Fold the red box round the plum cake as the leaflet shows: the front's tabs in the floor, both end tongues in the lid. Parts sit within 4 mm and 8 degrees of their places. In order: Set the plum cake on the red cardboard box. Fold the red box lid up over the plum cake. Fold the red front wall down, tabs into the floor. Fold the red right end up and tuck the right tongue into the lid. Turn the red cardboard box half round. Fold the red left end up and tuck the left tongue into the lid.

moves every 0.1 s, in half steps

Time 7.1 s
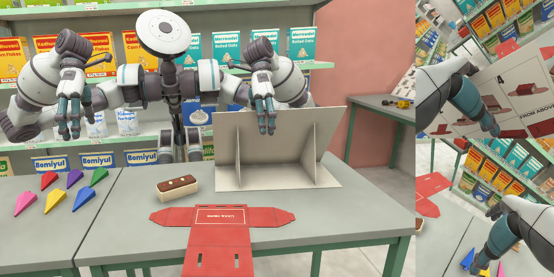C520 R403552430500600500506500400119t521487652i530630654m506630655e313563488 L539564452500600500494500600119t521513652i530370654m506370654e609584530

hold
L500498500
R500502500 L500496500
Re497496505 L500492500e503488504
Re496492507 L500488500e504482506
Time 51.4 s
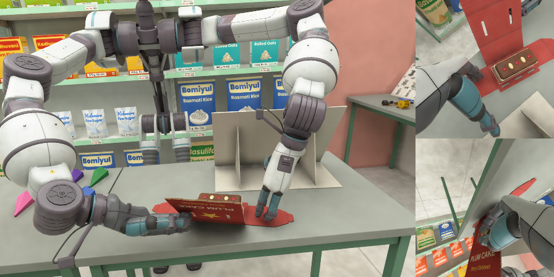C520 R479594368599498490509567573003t521546653i530570654m506570655e370517436 L535601409489578561527443578119t521514652i530370654m505369654e585486486

R498484517514504498500 Lm499480495
R497484519514502498500
R496484521516502499500
R499484520516504499500m500501500
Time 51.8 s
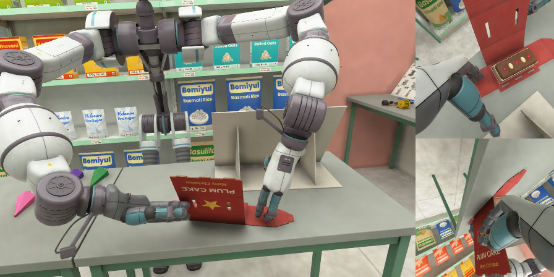C520 R478590373599498487512559580003t521546653i530570654m506569654e364514436 L535601409489578561527443578119t521514652i530370654m506369654e585486486

R503484521515504497500
R500482522513502496500
R499482524513502496500
R498484526515502497500m500501500e474488503
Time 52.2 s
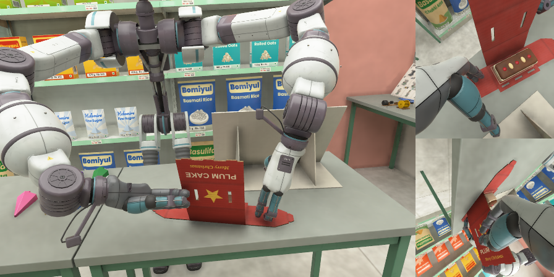C520 R478585378599497483516550585003t521546653i530570654m506570654e358512437 L535601409489578561527443578119t521514652i530370654m506369654e585486486

R499486529515502497500
R500488527514500494500 Lm499481495
R503486521513500493500
R504488522514498494500
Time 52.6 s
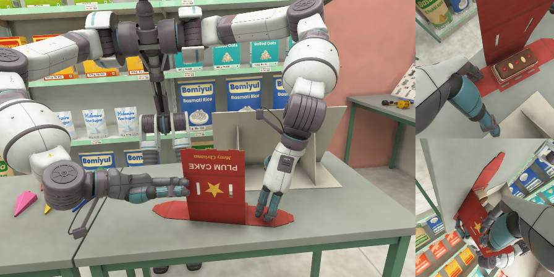C520 R478582384598495482518541590003t521546653i530570654m506570654e353512438 L535601409489578561527443578119t521514652i530370654m506369654e585486486

R505490525514498494500
R506492528514498494500 Lm499481496
R507492530513498493500e492504503
R506496528513498493500m500501501 L502514501
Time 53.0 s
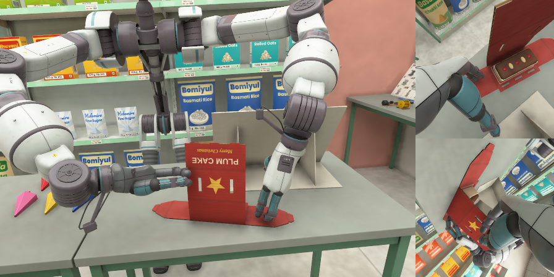C520 R479579391598492483519531593003t521546653i530570654m506570654e350512439 L535601409489578561527443578119t521514652i530370654m506369654e585486486

R505498525512498495500
R505500525510498494500 Lm499482496
R504496522510498494500
R504500522512498495500
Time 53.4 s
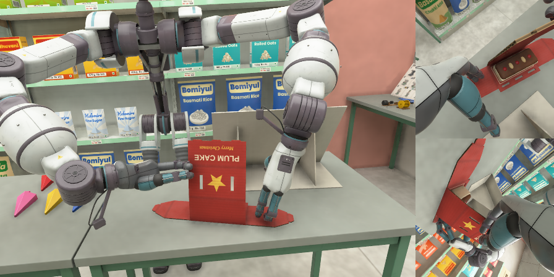C520 R480578396598489483519522596004t521546653i530570654m506570655e348515440 L535601409489579561527444578119t521514652i530370654m506369654e585486486

R504502522512500495500
R504504522509500496500
R504502518507500495500 Lm499482497
R504502511507498495500
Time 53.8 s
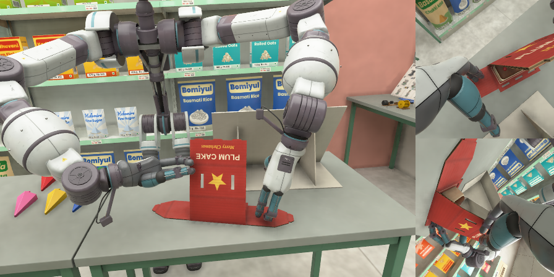C520 R481578401598487482520515597004t521546653i530570654m506570655e346517441 L535601409489579561527444578119t521514652i530370654m506369654e585486486

R503504508506498496500
R503504504 L500514500
Lm498482496
Rm499500499
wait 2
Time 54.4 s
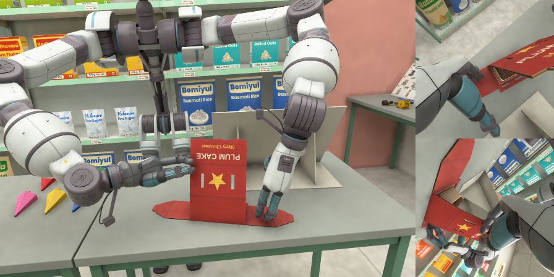C520 R481578402598486483519513597003t521546653i530570654m506570654e346519441 L535601409489579561527444578119t521514652i530370654m506370655e585486486

hold
Rm500501501
Rm501501501
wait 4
R503506495
Lm498482495
R503504495
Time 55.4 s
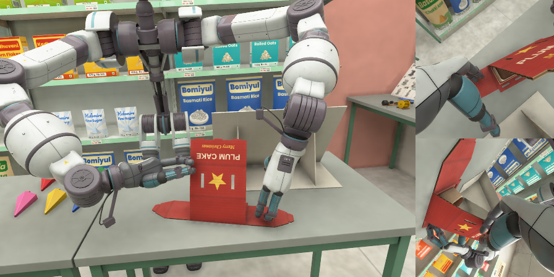C520 R481578402598486483519513597003t521546653i530570654m506570654e347519441 L535601409489579561527444578119t521514652i530370654m506370654e585486486

hold
hold
R497502492
R492500485e502492496
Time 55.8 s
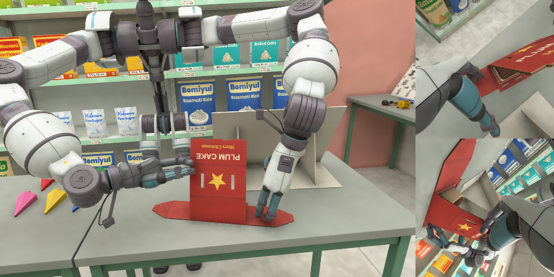C520 R480578401598486483519513597004t521546653i530570654m506570654e347519441 L535601409489578561527443578119t521514652i530370654m506369654e585486486

R489498481
R488496483t500498500i500501500m500502500 Lm499482497
R483494489502500496500
R478490495502500492500t500498500i500502500m499503500
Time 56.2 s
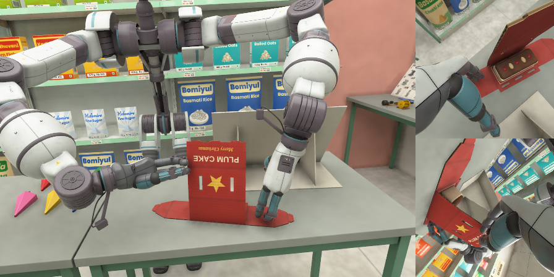C520 R477576399597485483519512597006t521545653i530571654m506572654e346518441 L535601409489579561527444578119t521514652i530370654m506369654e585486486

R476488499501500489500t500497500i500503500m499505500
R477486502502500487500m500502500
R487486507501500489500t500495500i500507500m500504500
R496488512500500491500t501498500i500503500m501501500
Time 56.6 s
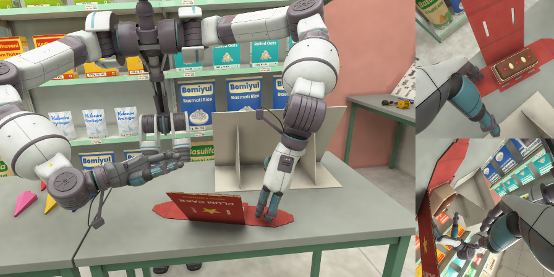C520 R473572400596477483520510597015t521541653i530576654m506576654e341520443 L535601409489579561527444578119t521514652i530370654m506369654e585486486

R499490515499500493500t501495500i500505500m500504500
R500492518501498494500t500498500i500501500m500502500 Lm498483496
R502492514501498494500t500495500i500504500m500505500e495500502
R503496513t500493500i500507500m500507500
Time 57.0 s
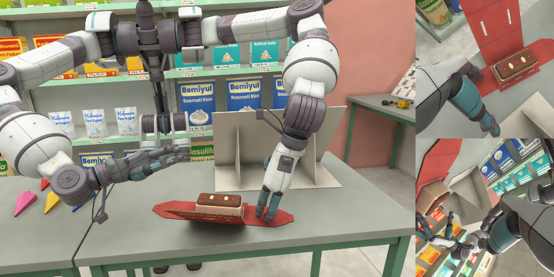C520 R473570404595473483520510598023t521537653i530580654m506580654e339521444 L535601409489579561527444578119t521514652i530370654m506370654e585486486

R502500505501500498500t500490500i500510500m500509500
R500502500t500491500i500508500m500508500
hold
R502502496
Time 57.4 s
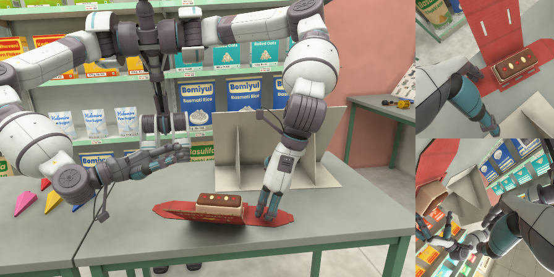C520 R473570405595472483520509598041t521527653i530589654m506589654e338521445 L535601409489579561527444578119t521514652i530370654m506370654e585486486

R503502495
R500504487502500505500t500498500i500502500m500501500
R497508476505500512500m500502500
R496510469505502516500t500497500i500503500m500503500
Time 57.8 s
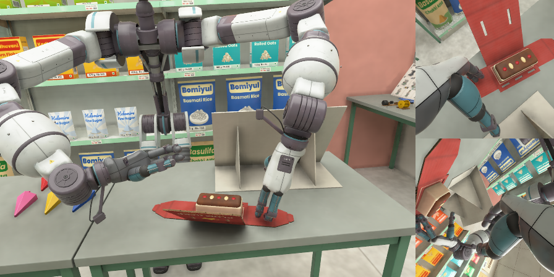C520 R472571402596478482520508598045t521525653i530591654m506591654e339519444 L535601409489579561527444578119t521514652i530370654m506369654e585486486

R498512465506502519500m500502500
R499514462507502522500t500496500i500504500m500504500
R498518461508502524500t500498500i500502500m500502500e522462484 Lm499483497
R498520461509502527500t500495500i500504500m500504500
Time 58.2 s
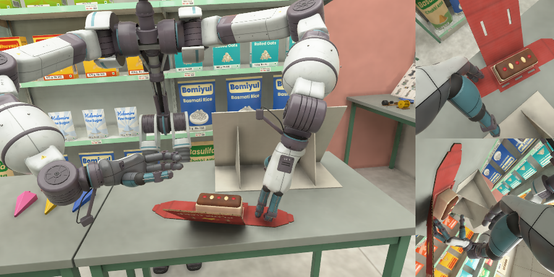C520 R471574394598495480520506598051t521522653i530594654m506594654e342513441 L535601409489579561527444578119t521514652i530370654m506369654e585486486

R496524460509502527500t500498500i500501500m500501500
R497534462507502522500t500496500i500504500m500504500
R493540461503502515500t500499500i500501500m500501500
R492550462503500513500t501496500i500504500m500504500
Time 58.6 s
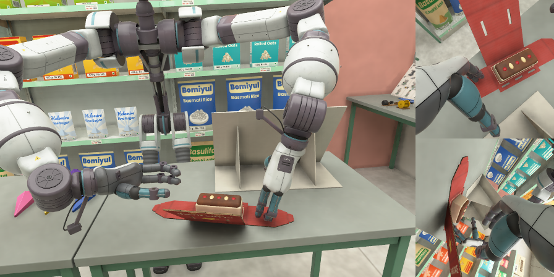C520 R470582387597509480520505598058t521519653i530597654m506597654e348510439 L535601409489579561527444578119t521514652i530370654m506369654e585486486

R493554465504500511500t501499500i500501500m500501500
R497548467504502509500t500497500i500503500m500503500e539518493
R497542470504502509500t500499500i500501500m500501500
R501528476503502508500t500497500i500503500m500502500
